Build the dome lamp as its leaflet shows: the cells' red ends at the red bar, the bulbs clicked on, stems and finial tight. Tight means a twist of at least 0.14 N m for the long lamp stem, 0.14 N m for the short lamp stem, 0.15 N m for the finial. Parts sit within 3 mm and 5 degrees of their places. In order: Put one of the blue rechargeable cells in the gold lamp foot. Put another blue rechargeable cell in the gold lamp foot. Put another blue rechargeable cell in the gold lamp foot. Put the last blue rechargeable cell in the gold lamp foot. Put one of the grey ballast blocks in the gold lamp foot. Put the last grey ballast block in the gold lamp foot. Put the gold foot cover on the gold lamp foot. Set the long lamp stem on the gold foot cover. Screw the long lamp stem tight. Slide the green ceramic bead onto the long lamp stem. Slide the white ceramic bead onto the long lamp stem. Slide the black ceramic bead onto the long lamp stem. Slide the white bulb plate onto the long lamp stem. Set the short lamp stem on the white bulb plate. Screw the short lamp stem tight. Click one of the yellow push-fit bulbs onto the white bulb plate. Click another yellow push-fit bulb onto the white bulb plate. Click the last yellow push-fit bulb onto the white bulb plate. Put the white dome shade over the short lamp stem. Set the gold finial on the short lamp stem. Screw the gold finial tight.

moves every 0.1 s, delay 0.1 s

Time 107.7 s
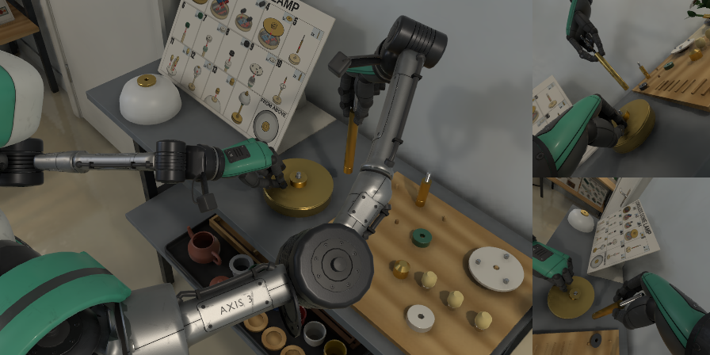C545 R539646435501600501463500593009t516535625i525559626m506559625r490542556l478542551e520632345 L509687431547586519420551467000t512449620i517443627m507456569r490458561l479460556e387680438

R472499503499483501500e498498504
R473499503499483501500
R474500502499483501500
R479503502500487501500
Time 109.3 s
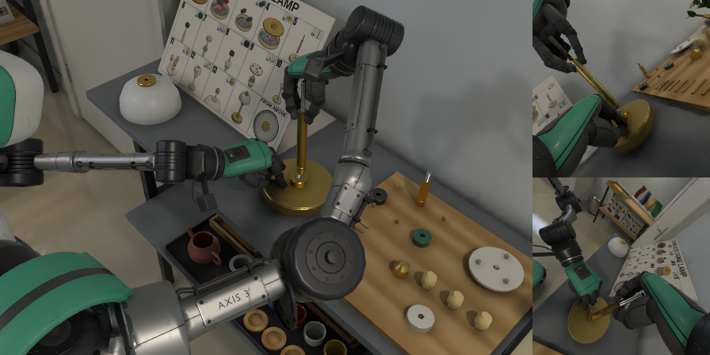C545 R520647435500600500432500573009t516535625i525559626m506559625r490542556l478542551e519634349 L509687431547586519420551467000t512449620i517443627m507456569r490458561l479460556e387680438

R504503503t503518493i497490496r500501499
R506504504
R506504504
hold
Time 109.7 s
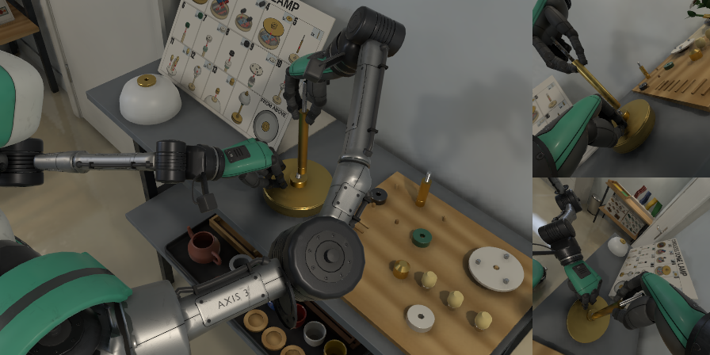C545 R521648436500600500432500573009t516535624i524559626m506559625r490543556l478542551e519634349 L509687431547586519420551467000t512449620i517443627m507456569r490458561l479460556e387680438

hold
hold
R502502502
R501503503
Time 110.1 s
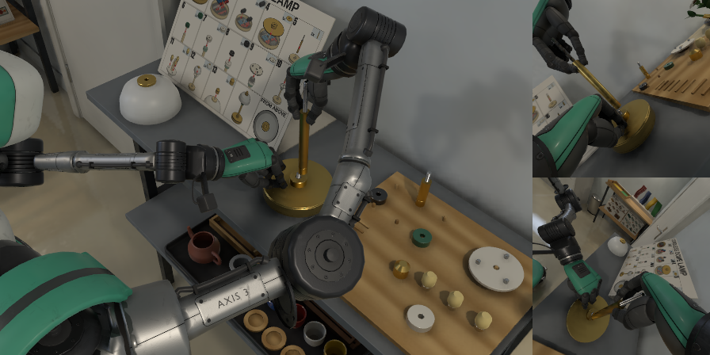C545 R521648436500600500432500573009t516535624i524559626m506559625r490543556l478542551e519634349 L509687431547586519420551467000t512449620i517443627m507456569r490458561l479460556e387680438

R500503504
R499503504
R500504503
R502506503
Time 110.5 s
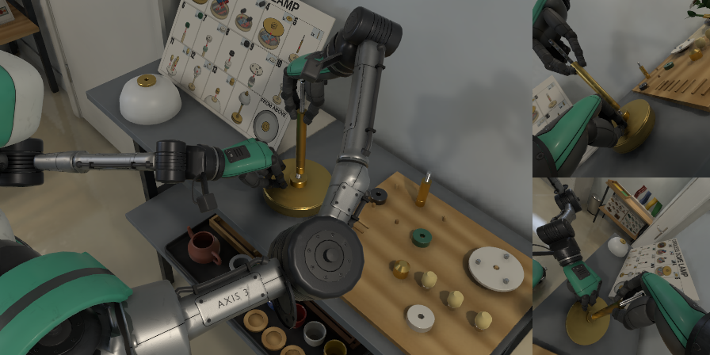C545 R520648436500600500432500573009t516535624i524559626m506559625r490543556l478542551e518634350 L509687431547586519420551467000t512449620i517443627m507456569r490458561l479460556e387680438

R503508502
R503508502
R503508502
R503507502
